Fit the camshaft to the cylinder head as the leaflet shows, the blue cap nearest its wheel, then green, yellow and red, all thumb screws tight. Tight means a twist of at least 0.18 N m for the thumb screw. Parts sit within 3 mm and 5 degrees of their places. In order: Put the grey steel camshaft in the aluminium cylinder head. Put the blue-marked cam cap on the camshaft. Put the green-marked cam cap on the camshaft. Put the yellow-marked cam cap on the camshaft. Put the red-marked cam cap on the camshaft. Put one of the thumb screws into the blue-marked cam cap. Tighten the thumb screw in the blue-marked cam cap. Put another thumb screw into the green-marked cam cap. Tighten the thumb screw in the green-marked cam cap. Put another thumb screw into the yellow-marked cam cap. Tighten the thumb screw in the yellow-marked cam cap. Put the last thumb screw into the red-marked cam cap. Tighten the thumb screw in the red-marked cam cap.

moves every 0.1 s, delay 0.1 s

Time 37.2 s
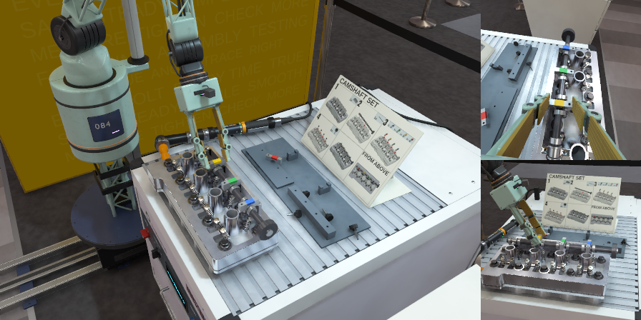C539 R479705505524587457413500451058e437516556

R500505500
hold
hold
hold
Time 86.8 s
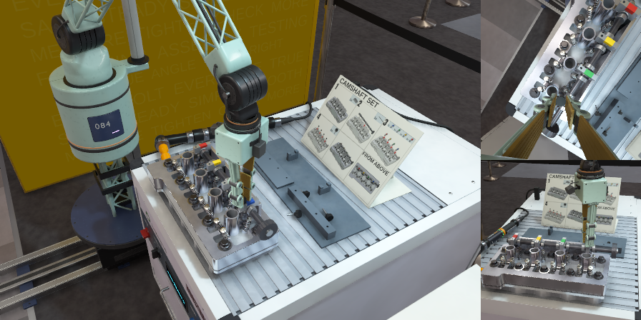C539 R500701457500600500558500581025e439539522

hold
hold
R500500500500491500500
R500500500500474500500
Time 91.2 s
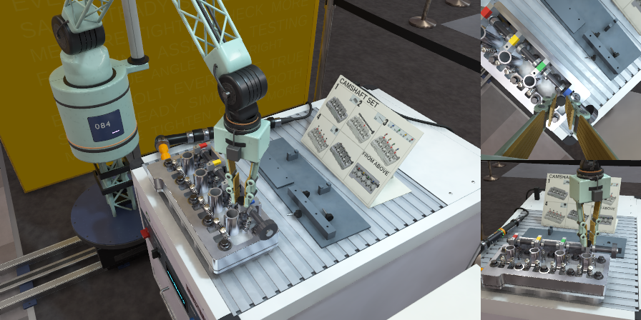C539 R500701457500600500591500458024e439538522

R500500500500542500500
R500500500500544500500
R500500500500544500500
R500500500500543500500
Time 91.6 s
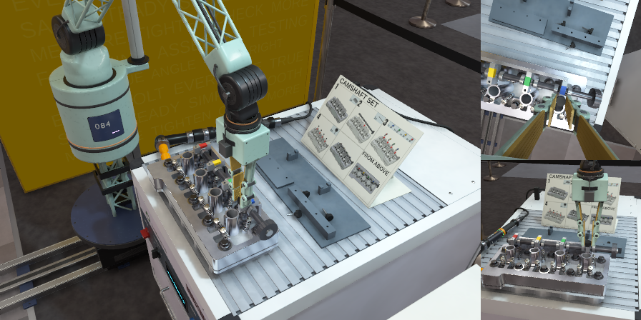C539 R500701457500600500552500414024e439539522

R500500500500543500500
R500500500500544500500
R500500500500544500500
R500500500500543500500
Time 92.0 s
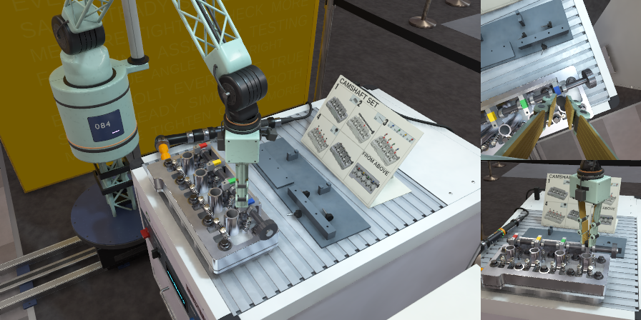C539 R500701457500600500492500400024e439539522

R500500500500543500500
R500500499500544500500
R500500499500544500500
R500500499499543500500
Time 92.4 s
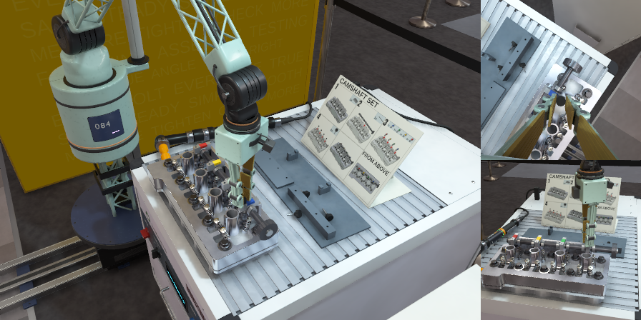C539 R500701457500600501435500424024e439539522

R500500500499543500500
R500500500500544500500
R500501499500544500500
R500501499500543500500
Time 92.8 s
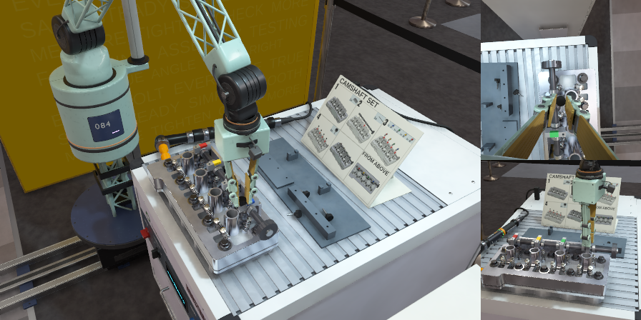C539 R500701457500600500403500477024e439538522

R500501499500543500500
R500502499500544500500
R500502499500544500500
R500503499500544500500
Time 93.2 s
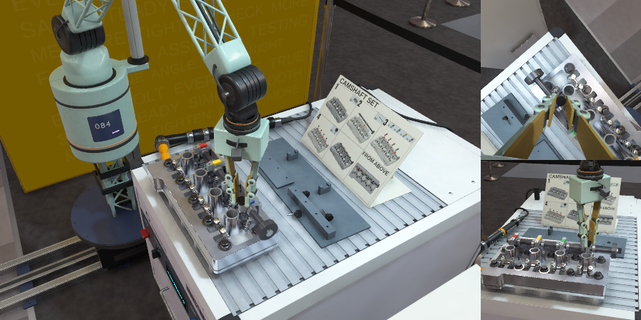C539 R500701457500600500405500531024e439538522

R500503499500543500500
R500503499500543500500
R500504499500543500500
R500504499500544500500
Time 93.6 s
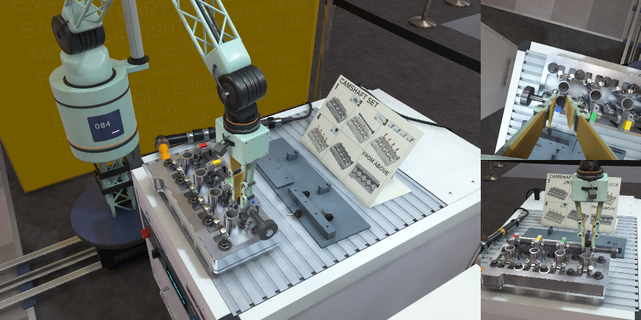C539 R500701457500600500447500585024e439538522

R500504499500544500500
R500504499500544500500
R500504499500543500500
R500504499500543500500
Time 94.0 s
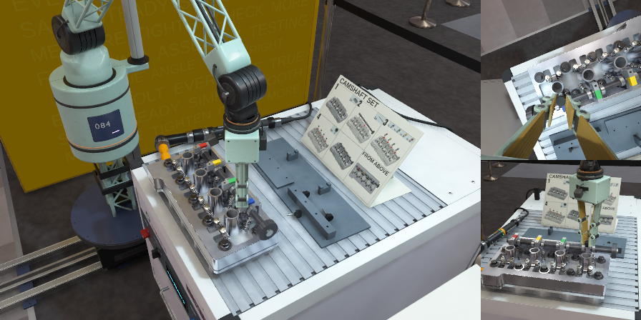C539 R500701457500600500508500600024e439538522

R500504500500544500500
R500504500500535500500
R500504499500518500500
hold
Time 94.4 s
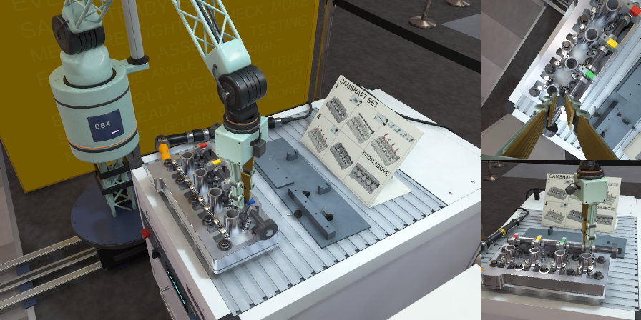C539 R500701457500600500558500582024e439538522

hold
R500504500500499500510
R500504500500499500508
hold
hold
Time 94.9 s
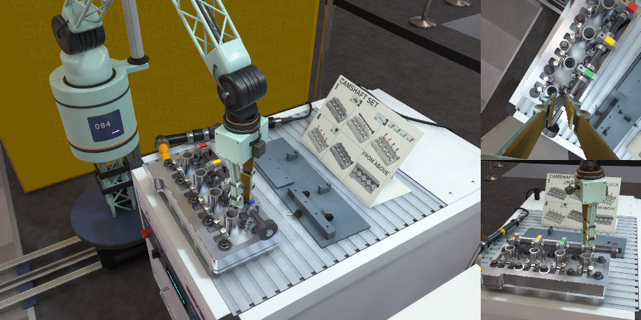C539 R500701457500600500559500581031e439539522

R500500500500497500500
R500499500500482500500
R500500500500466500500
R500500500500458500500
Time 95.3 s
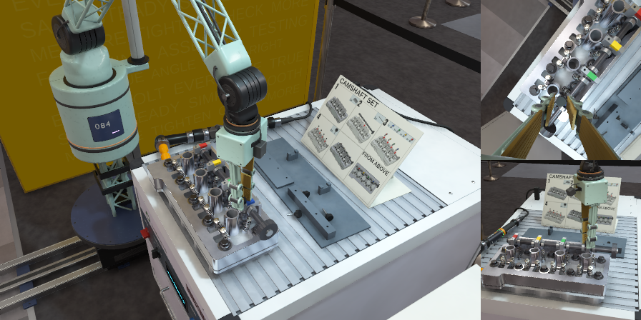C539 R500702457500600500545500590032e439539522

R500499500500456500500
R500499500500456500500
R500499500500456500500
R500500500500457500500
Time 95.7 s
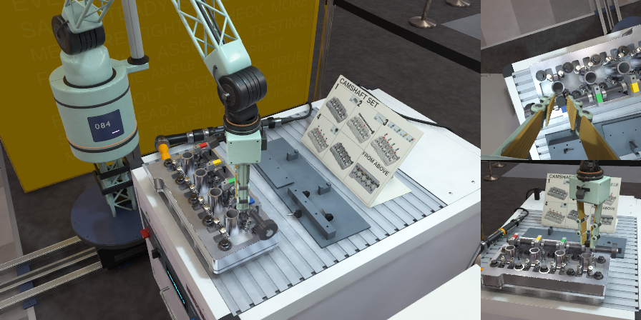C539 R500701457500600500483500599032e439539522

R500500500500457500500
R500500500500457500500
R500500500500456500500
R500500500500456500500
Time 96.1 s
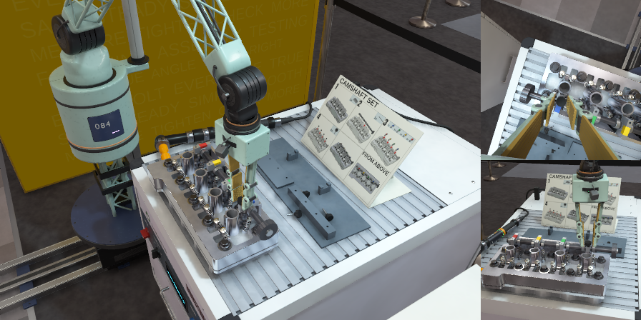C539 R500701457500600500429500570032e439539522

R500500500500457500500
R500499500500457500500
R500500500500457500500
R500499500500456500500
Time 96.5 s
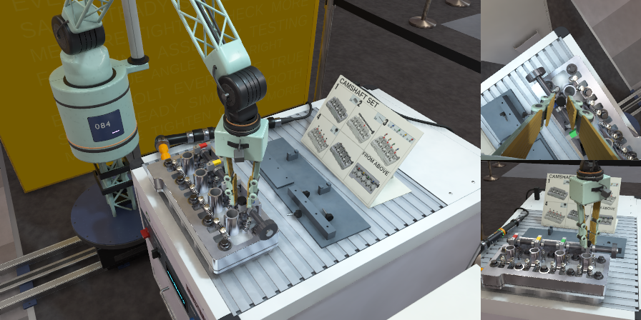C539 R500701457500600500403500523032e439539522

R500500500500456500500
R500500500500457500500
R500500500500457500500
R500500499500457500500
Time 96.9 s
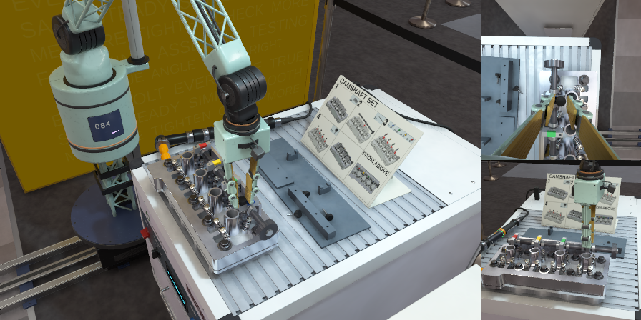C539 R500701457500600500411500454032e439539522

R500499500500456500500
R500499500500456500500
R500499500499457500500
R500500500499457500500
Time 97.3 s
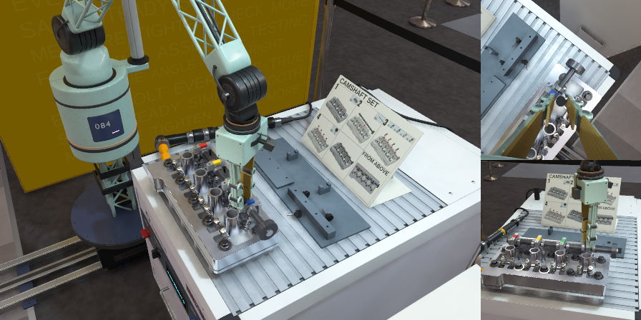C539 R500701457500600501455501411032e439539522

R500500500500456500500
R500500500500456500500
R500500500500457500500
R500499500500457500500
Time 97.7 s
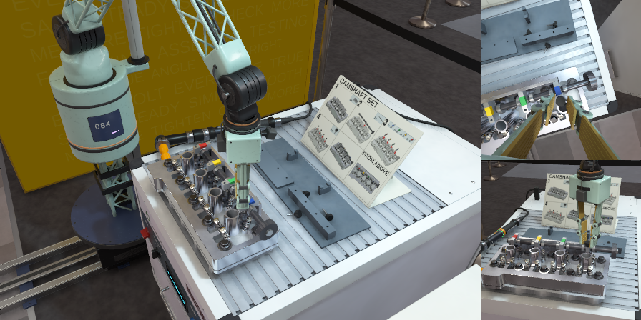C539 R500701457500600500516500401032e439539522

R500500500500457500500
R500500500500456500500
R500500500500456500500
R500499500500457500500
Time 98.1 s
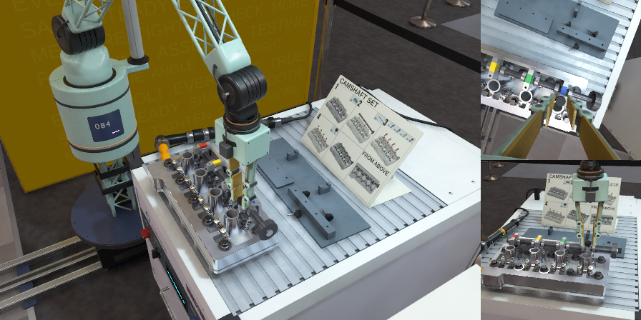C539 R500701457500600500565500424032e439539522

R500499500500466500500
R500500500500483500500
R500500500500495500500
R500500500
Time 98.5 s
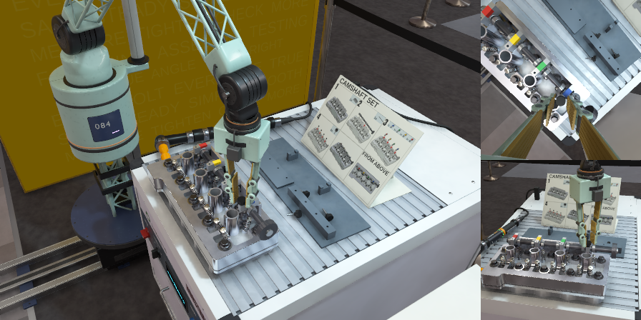C539 R500701457500600500592500462033e439539522

R500500500500501500467
hold
hold
hold
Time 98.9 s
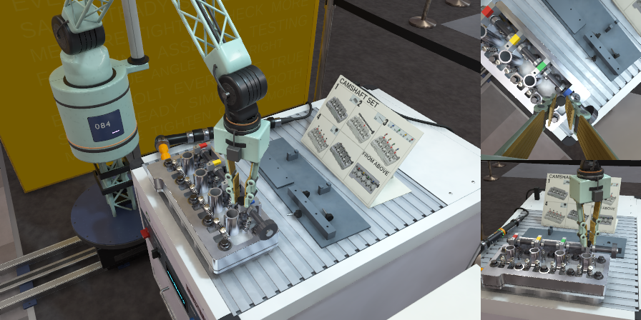C539 R500701457500600500592500461025e439539522

hold
hold
R500500500500509500500
R500500500500526500500
R500500500500539500500
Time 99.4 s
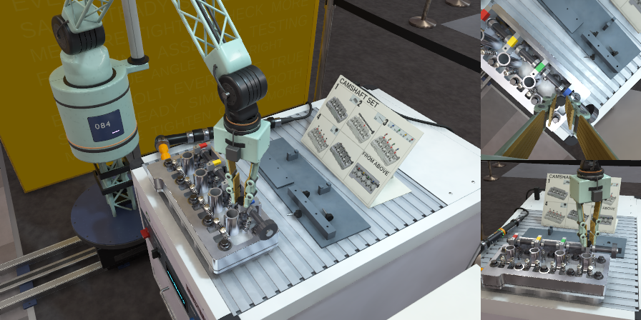C539 R500701457500600500588500453024e439539522

R500500500500543500500
R500500500500543500500
R500499500500544500500
R500499500500544500500
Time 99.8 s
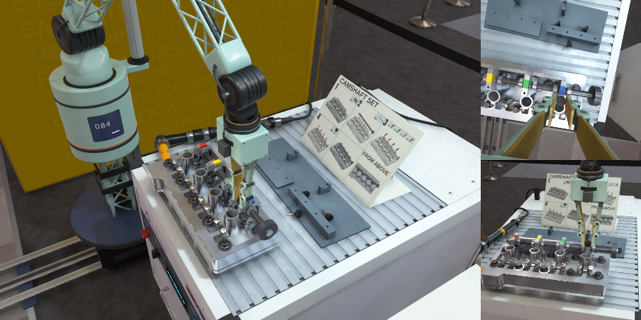C539 R500701457500600500545500411024e439539522

R500499500500543500500
R500499500500543500500
R500499500500544500500
R500499500500544500500
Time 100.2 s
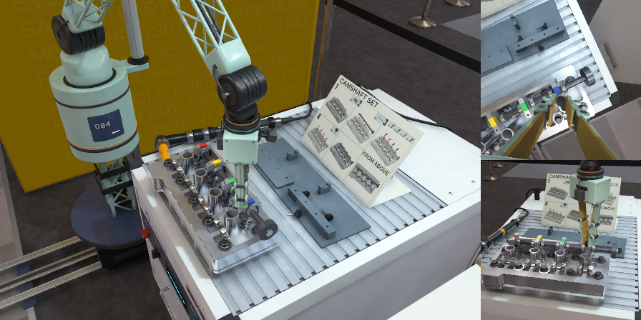C539 R500701457500600500484500401024e439539522

R500499500500543500500
R500499500500543500500
R500499499500544500500
R500499499500544500500
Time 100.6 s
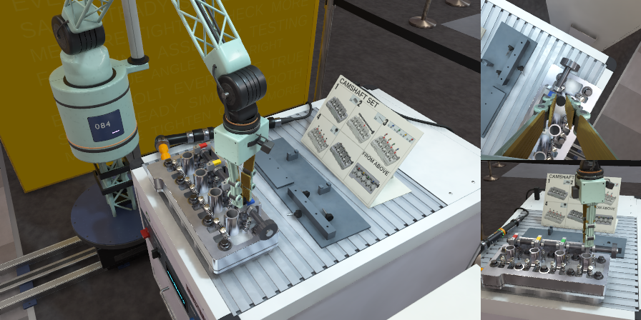C539 R500701457500600500429500429024e439538522

R500500499500543500500
R500500500500543500500
R500500500500544500500
R500501499500544500500
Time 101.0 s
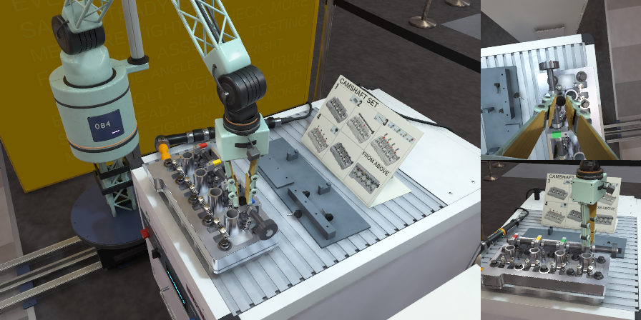C539 R500701457500600500401500484024e439538522

R500501499500544500500
R500502499500544500500
R500502500500545500500
R500502500500545500500
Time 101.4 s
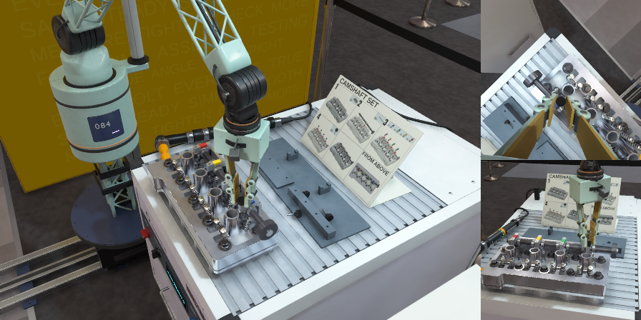C539 R500701457500600500410500544025e439539522

R500503500500545500500
R501503501500545500500
R501503501500545500500
R501503500500544500500
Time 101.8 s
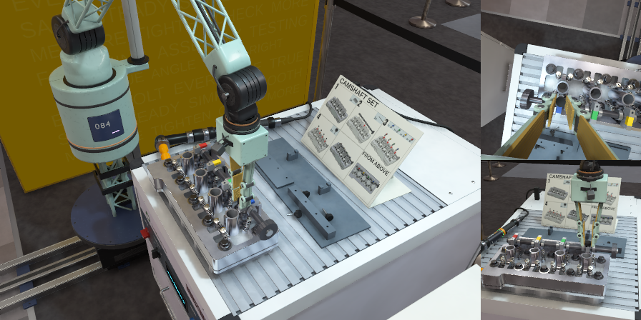C539 R500701457500600500447500585025e439539522

R500502500500545500500
R500502500500544499500
R500502500500545500500
R500502499500545500500
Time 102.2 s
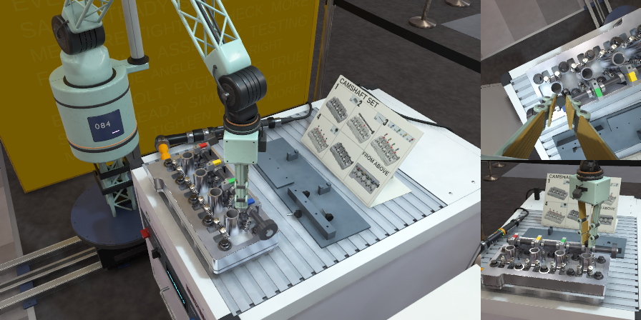C539 R500701457500600500514500599025e439539522

R500502500500542500500
R500501500499527500500
R500501500500511500500
hold
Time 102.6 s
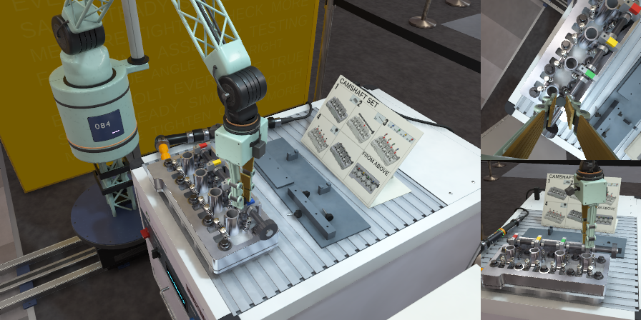C539 R500702457500600500556500583024e439539522

hold
R500500499500501500512
hold
hold
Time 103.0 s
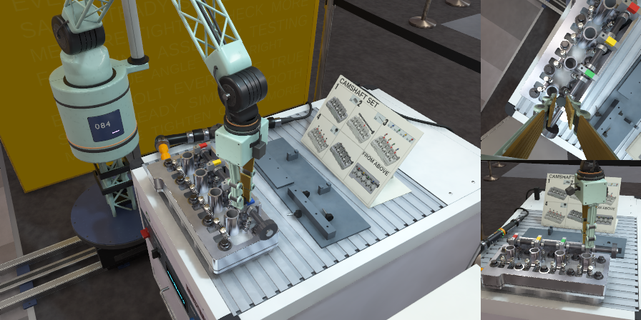C539 R500702457500600500558500582025e440539522

hold
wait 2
R500490501499500499500
R503481502499499498500
R515476509499496497500
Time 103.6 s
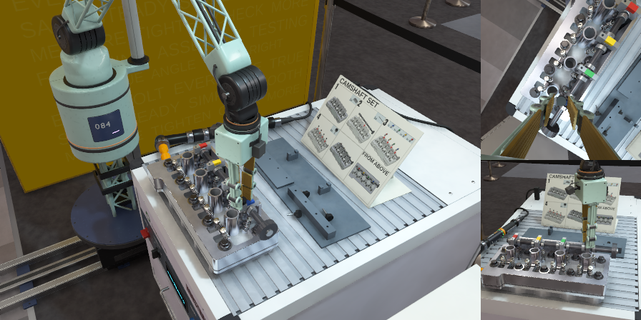C539 R500700457501600499558500581036e439538522

R530482517500494497504
R542490524501491497500
R546494526502489496500
R548501525503489496500
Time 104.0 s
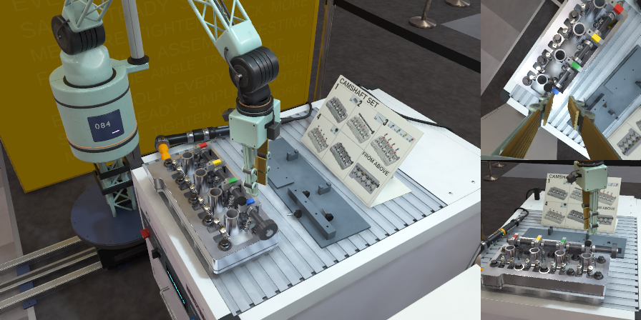C539 R513693464505600500550498587040e441535528

R547507525504489496500
R544517524505489496500
R539527521506490496500
R531538517506491496500
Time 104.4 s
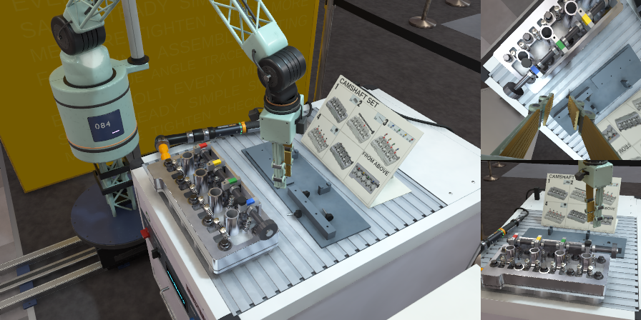C539 R530695473508600505537493592040e450541531

R524546513507493497500
R516551509507494497500
R511553506507495497500
R506548504506496498500
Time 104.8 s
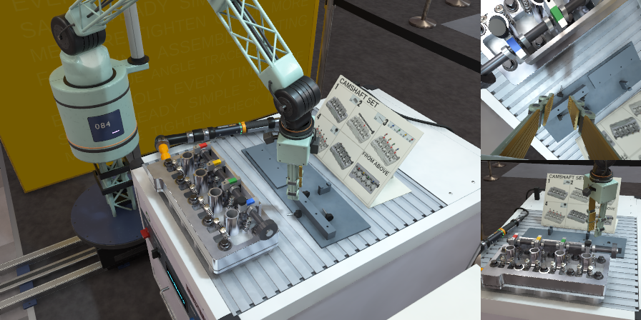C539 R541715479508598515526483595040e461556526

R503541502504498498500
R501530500503499499500
R499519500
R500509499
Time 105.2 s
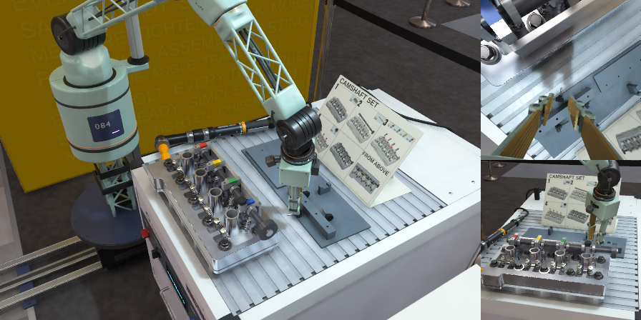C539 R542730480508597522523477595040e466570519

R500503500
hold
hold
R500507501
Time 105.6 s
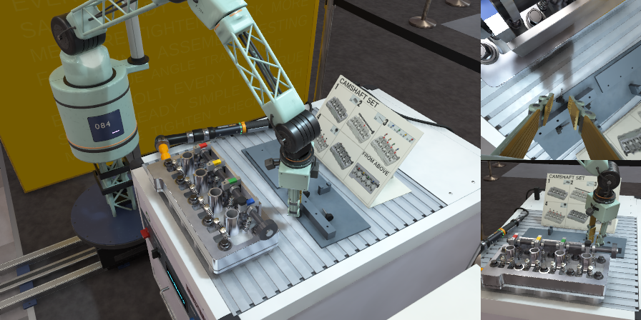C539 R542731480509597522523477595040e466571519

R500513502
R501518504500499501500
R501516504
R501514503
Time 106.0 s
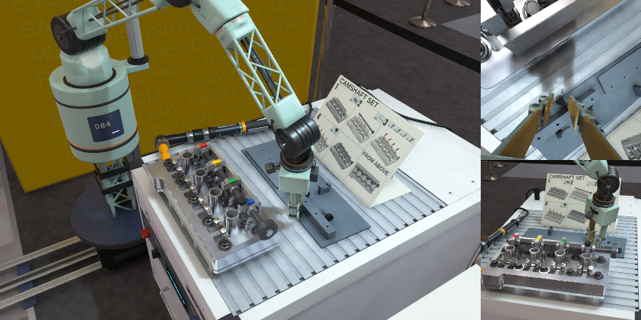C539 R542736481508597522522477595040e467574518

R500510502
R501504501
hold
R500500500
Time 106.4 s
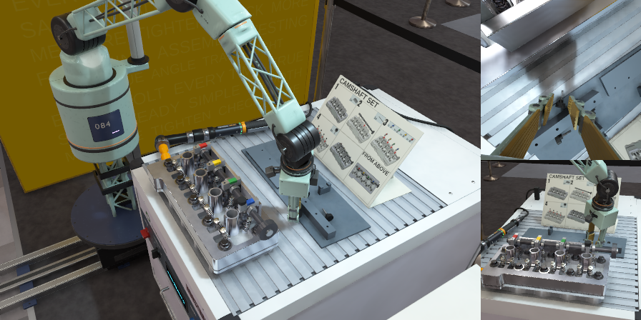C539 R542740482508597522522477595040e469577518

R500500500500500500460
hold
R500500500
hold
hold
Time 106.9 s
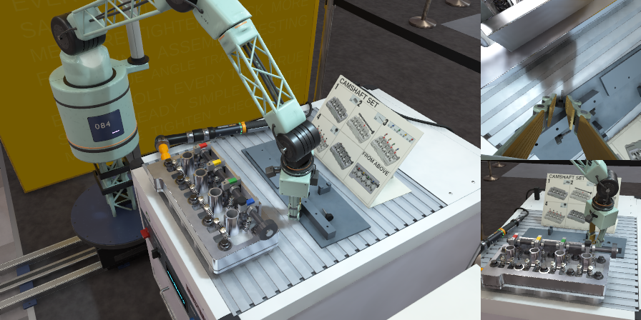C539 R542740482508597522522477595025e469577518

hold
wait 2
R498493498499498500500
R496486497499496501500
R495486498497490502500
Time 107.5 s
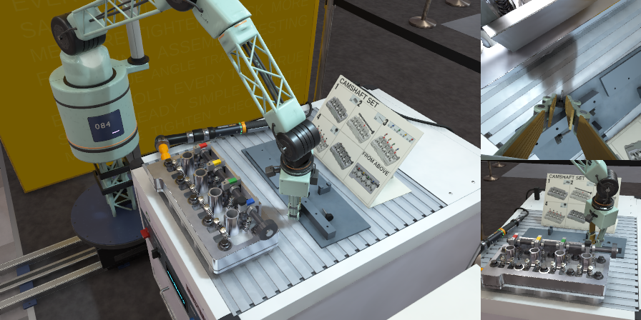C539 R542739482508597521521477595024e469576518

R495494500495484503500
R495500502494481504500
R495499502494481504500
R495500501493481504500
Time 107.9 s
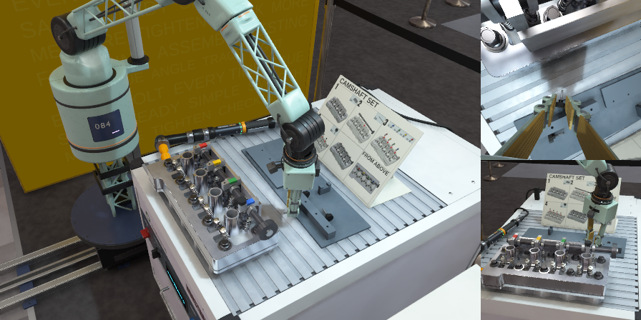C539 R540735481501599516500484599024e469573521

R495500501493481504500
R495500502493481504500
R495500503493481504500
R495500502493480504500
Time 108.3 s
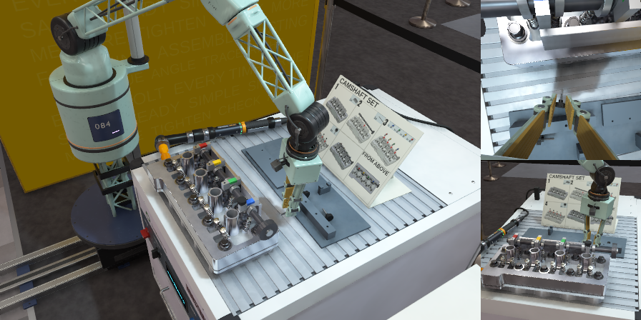C539 R538735482493600507474492596024e472572526

R495500502493480504500
R495500503493481504500
R495501502493481504500
R495501503494481504500
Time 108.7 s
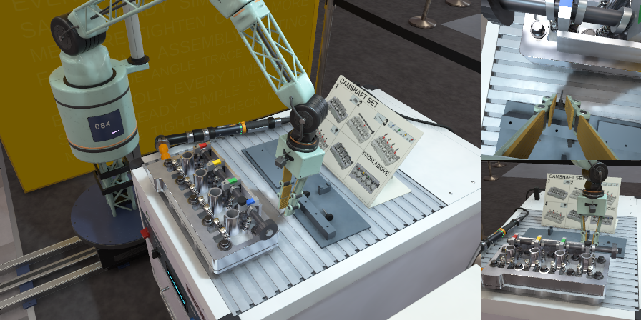C539 R536735483489599495448498586024e475569532

R495501502494481504500
R494500503493481503500
R495500503493481503500
R494501503493481503500
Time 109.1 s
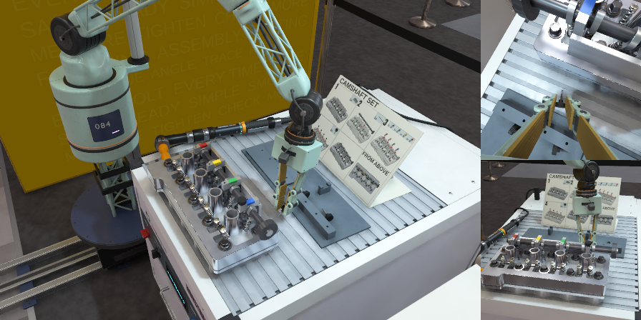C539 R534736483487598485429501571024e476566538

R494502502494481504500
R493502502494481504500
R494500502493482504500
R494501502493482503500
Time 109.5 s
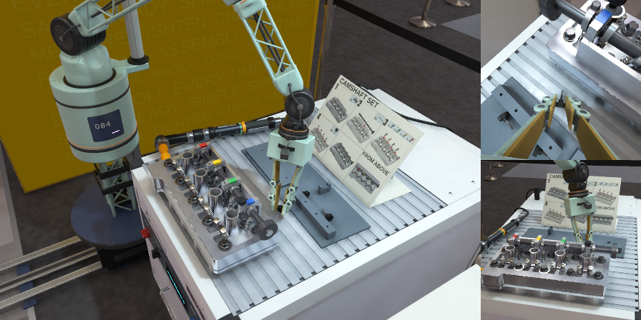C539 R531737484489595472411503545024e477563543

R494501502494481503500
R494502502494481503500
R494502503494482503500
R495504503495485503500
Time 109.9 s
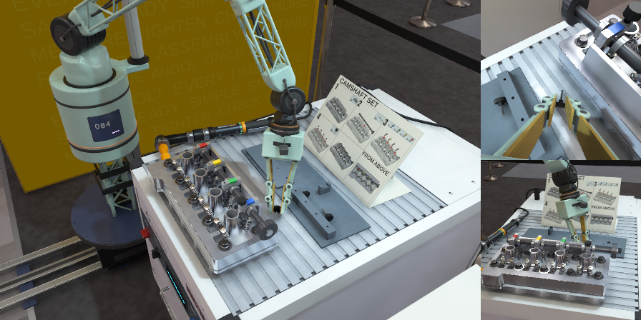C539 R528737485495592461402502520024e477560547

R495505502496488503500
R497508500
R498510500499498501500
R500508499
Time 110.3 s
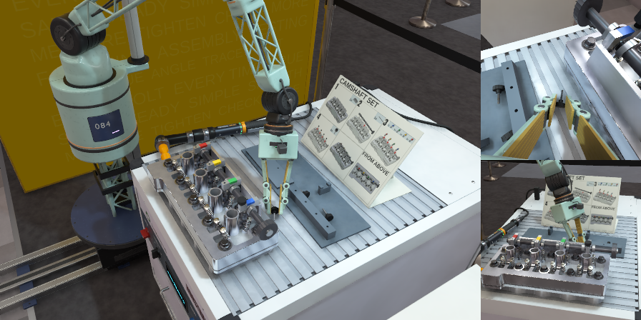C539 R527740486498590456400500506024e478560549

hold
hold
hold
hold
R500500500500500499515
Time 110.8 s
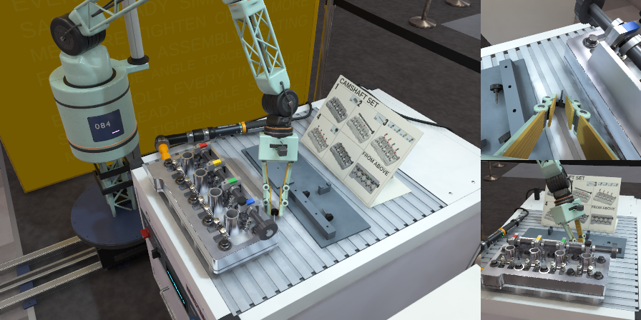C539 R527741486497590456400500505024e479561548

hold
hold
hold
hold
hold
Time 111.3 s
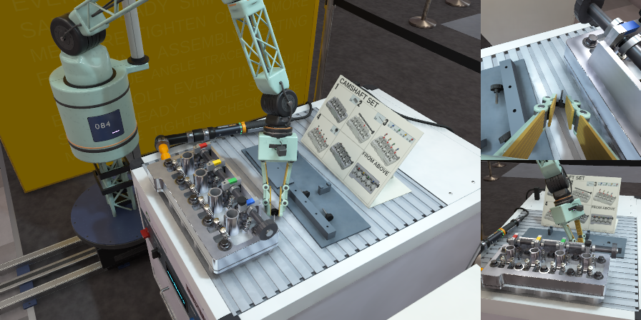C539 R527741486498590456400500505024e479561548

hold
hold
hold
hold
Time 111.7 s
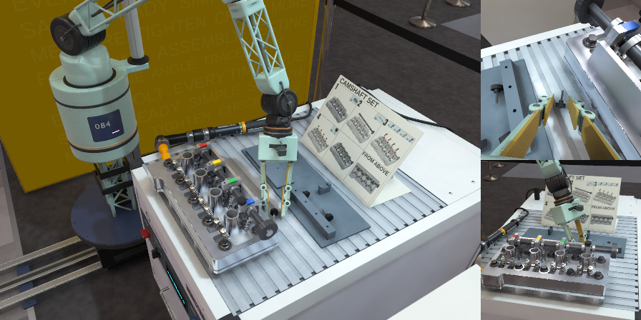C539 R527741486498590456400500505040e479561548

hold
R499501502497501501500
R499502505494502501500
R500502507491502501500
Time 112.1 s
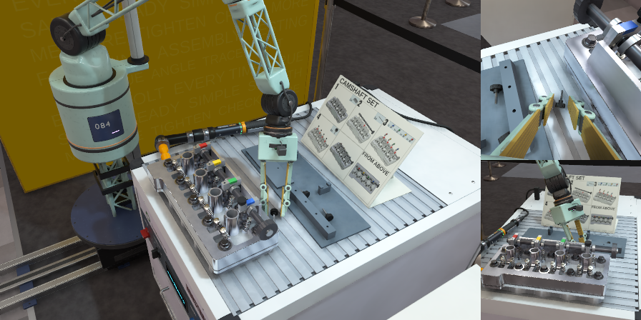C539 R527741486498589455400500506040e479561549

R501502507490502501500
R501501506491502501500
R501501504493502500500
R500500502
